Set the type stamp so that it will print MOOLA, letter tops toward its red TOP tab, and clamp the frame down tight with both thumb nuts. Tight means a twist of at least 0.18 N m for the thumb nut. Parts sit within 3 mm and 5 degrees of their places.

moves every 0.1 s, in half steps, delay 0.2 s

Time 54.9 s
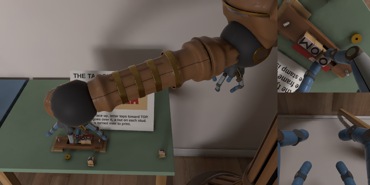C541 R609716512489599512430484570090t500445679i554500679m500555679r446500679e720649522 L418722432495600505495504400019t500519679i630500669m500480679r365500667e458592350

L559462490508476525500e528504430
L581476486513470528500e536520427
L595490485515466526500
L603504488515462518500
L606512489515458503500e542566452
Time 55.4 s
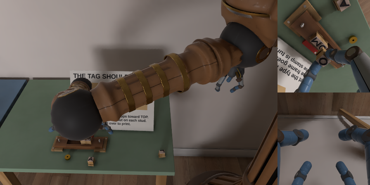C541 R609716512489599512430484570090t500445679i554500679m500555679r446500679e720649522 L432714430476597509512512401019t500519679i630500669m500480679r366500667e466595333

L607522487512456488500e533554470
L605530485507456470500e527550481
L595536485501462459500e519544493
L577538488496470456500e509534505
L555538492495476462500e502528514
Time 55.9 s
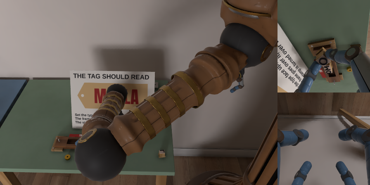C541 R609716512489599512430484570090t500445679i554500679m500555679r446500679e720649522 L460719426482598509552517416019t500519679i630500669m500480679r366500667e476610324

L534536496495486474500
L518526497498494486500
L510510498499498494500
L504500499500498498500
L502498500
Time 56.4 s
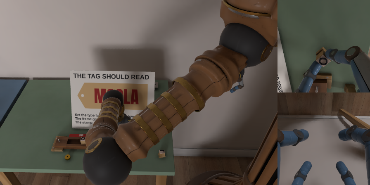C541 R609716512489599512430484570090t500445679i554500679m500555679r446500679e720649522 L472728424505600505567500426019t500519679i630500669m500480679r366500667e477616326

hold
hold
L500506500
L500512500498498500500
L502512498
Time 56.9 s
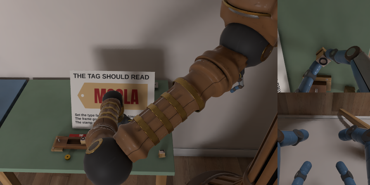C541 R609716512489599512430484570090t500445679i554500679m500555679r446500679e720649522 L472729424506600505567500426019t500519679i630500669m500480679r366500667e477617326

L502510498498498498500
L502506500
L502502500500498500500
hold
hold
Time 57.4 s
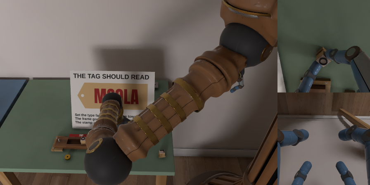C541 R609716512489599512430484570090t500445679i554500679m500555679r446500679e720649522 L471732424506600503569498427019t500519679i630500669m500480679r366500667e477618328

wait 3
L502500500
hold
hold
Lt500497499m500503499
Lt500499500m500501500r499500499
Lt500501500m500499500r499500500
Lt500501500m500499500
Lt500502499m500498499r499500499
Lt500503500m500497500
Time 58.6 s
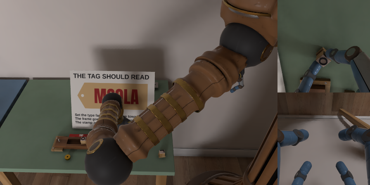C541 R609716512489599512430484570090t500445679i554500679m500555679r446500679e720649522 L471732424506600504569498428021t500520679i630500669m500479679r366500668e477618327

Lt500507500i503500498m500494500r499500500
Lt500509500i509500494m500492500r494500495
Li512500491m500494500r492500493
Li511500492r495500496
L502494500i508500494r495500496
